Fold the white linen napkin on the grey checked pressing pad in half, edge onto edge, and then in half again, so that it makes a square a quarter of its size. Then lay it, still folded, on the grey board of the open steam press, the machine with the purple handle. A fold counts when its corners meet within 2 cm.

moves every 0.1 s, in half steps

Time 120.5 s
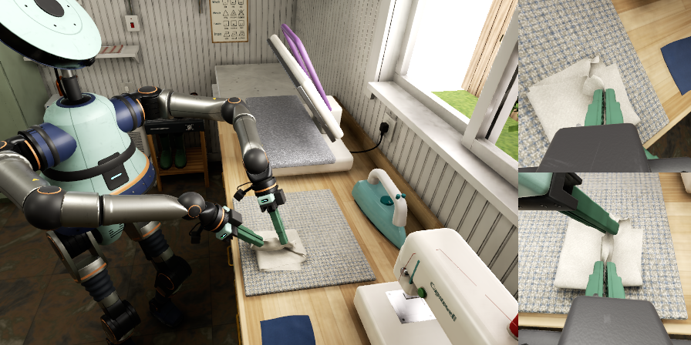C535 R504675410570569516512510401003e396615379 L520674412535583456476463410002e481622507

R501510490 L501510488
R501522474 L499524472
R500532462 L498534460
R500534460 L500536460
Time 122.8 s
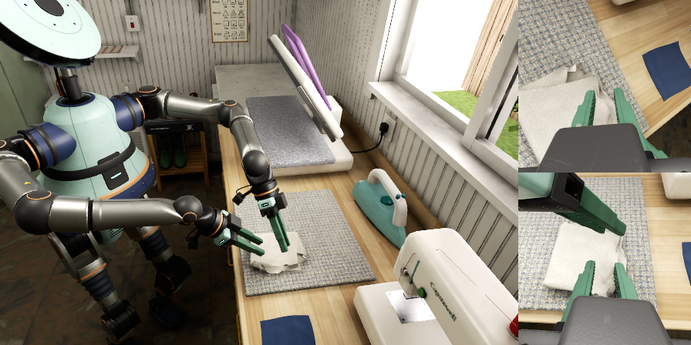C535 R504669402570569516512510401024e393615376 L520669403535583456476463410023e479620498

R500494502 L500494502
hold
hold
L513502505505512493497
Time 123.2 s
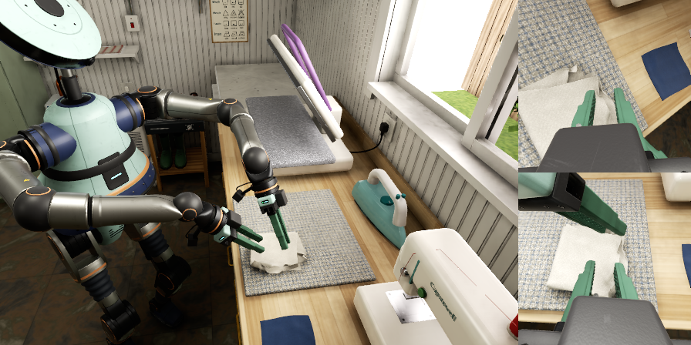C535 R504669402570569516512510401024e393614376 L520668403535583456476463410023e479619498

L525502509510526485495
L529502511510530483500
L527502509510528483500
L525504507510526485500
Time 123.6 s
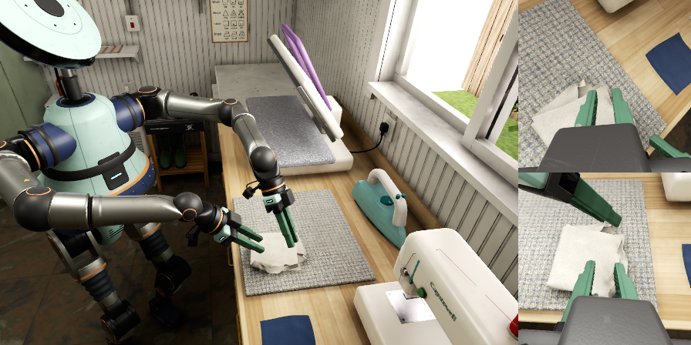C535 R504669402570569516512510401024e393614376 L526668405536582455455474415018e479620499

L523504506510526485495
L521504506511524487500
L521506506509522487497
L516506502507520487500
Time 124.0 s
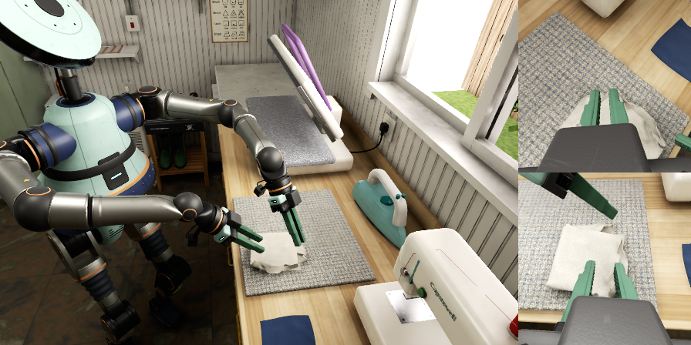C535 R504669402570569516512510401024e393614376 L531669407536582455438485423010e479621499

L517508504507518489500
L514508502507516491500
L512508503505514491497
L510510501505512491500
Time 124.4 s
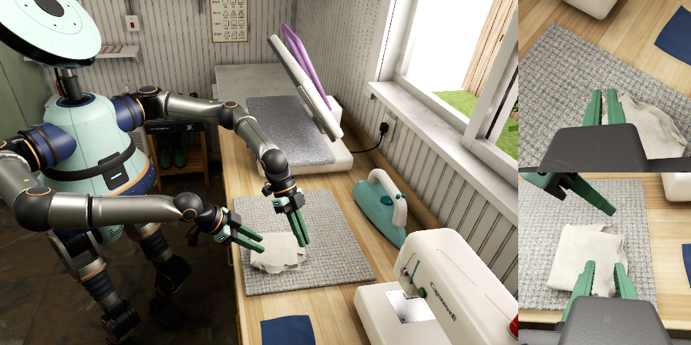C535 R504669402570569516512510401024e393614376 L534671407537581454428494431005e479622498

L510512503505510493500
L508512501504508496500
L506512499502506496495
L504514500502504498500
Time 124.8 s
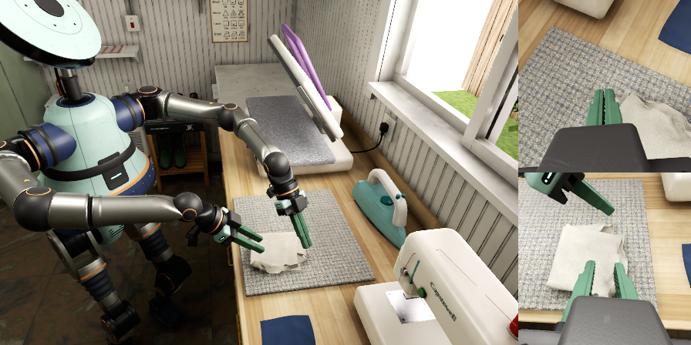C535 R504669402570569516512510401024e393614376 L536674407537581454423499436000e479623497

L504516498502502498500
L502522496
L500532496
L498530496
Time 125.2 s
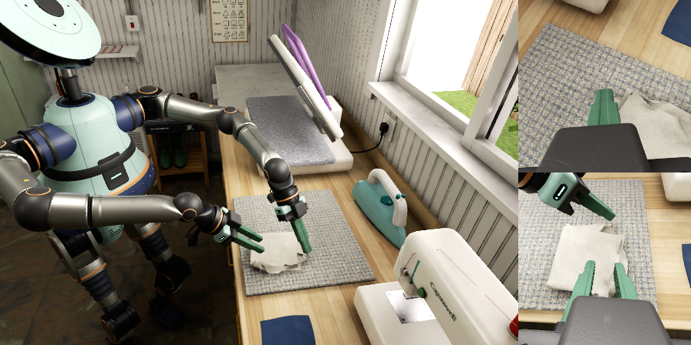C535 R504669402570569516512510401024e393614376 L536679407537581455423500436000e478626496

L493524495
L491520493
L491520491
L493518491
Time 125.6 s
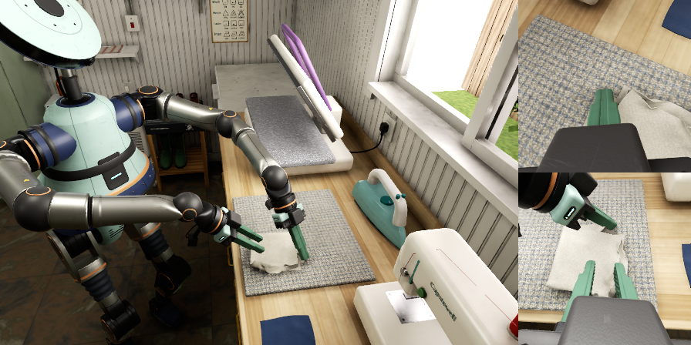C535 R504669402570569516512510401024e393614376 L534683405537581455423500436000e478628495

L495514490e495502492
L497508492e497496490
L497506492
L499506490
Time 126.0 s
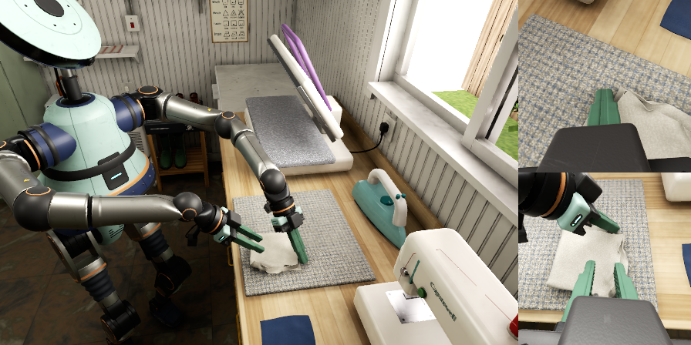C535 R504669402570569516512510401024e393614376 L534685404538581455423500436000e477628493

L499506488
L499506488
L499506488
L498506484
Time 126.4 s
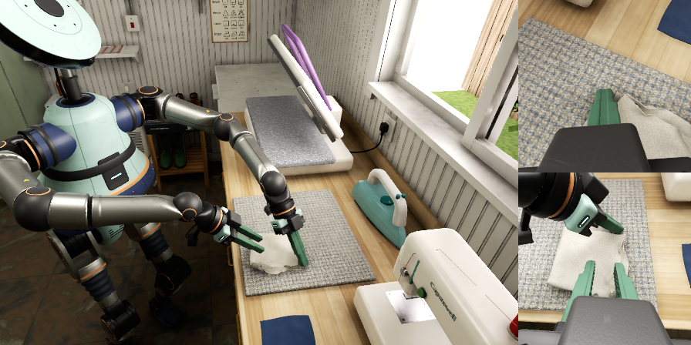C535 R504669402570569516512510401024e393614376 L534685401538581455423500436000e476628490

L500506482
L500504480
L500504482
L501504488
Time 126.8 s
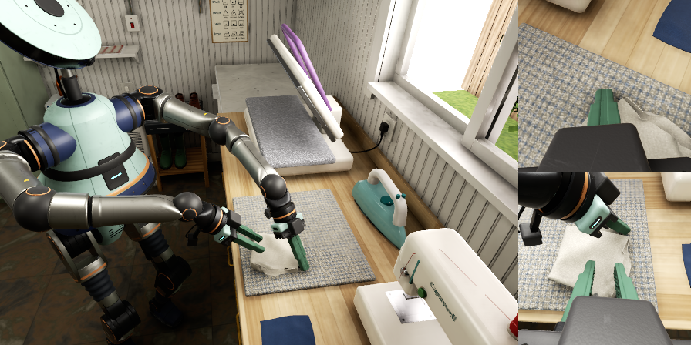C535 R504669402570569516512510401024e393614376 L534685398538581455423500436000e473629485

hold
hold
hold
L500498498
L500490500
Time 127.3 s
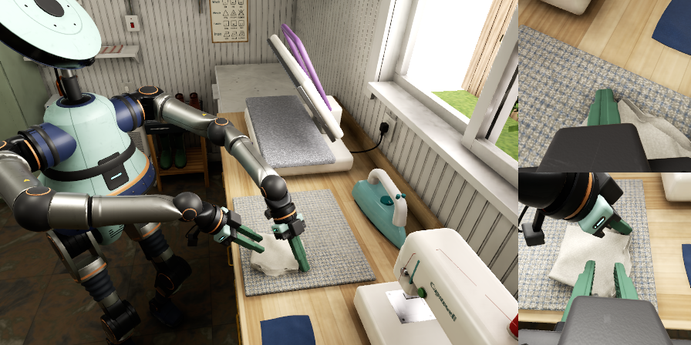C535 R504669402570569516512510401024e393614376 L534685397538581455423500436000e472629484

L500478502
L501466508
L501456512
L502454514
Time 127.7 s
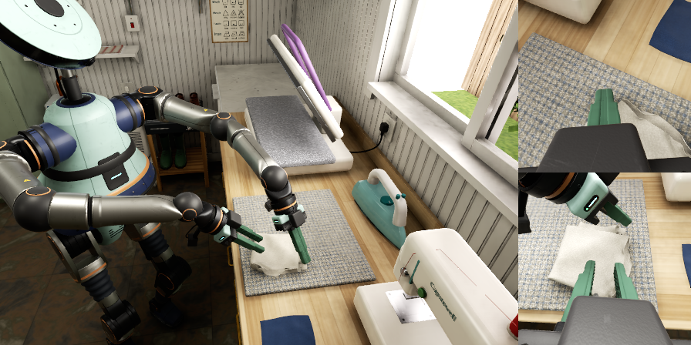C535 R504669402570569516512510401024e393614376 L534677399538581455423500436000e474626487

L501470510
L500490504
hold
hold
L480502500
